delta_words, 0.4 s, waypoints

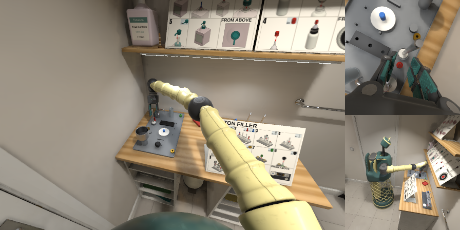R -153 559 749, -2 93 -36, -100 0 5, 38. Base. Camera 642, 0 61 79, 100 0 0

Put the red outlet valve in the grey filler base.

R left 1 down 4 away 1 tipaway 0 B500500500
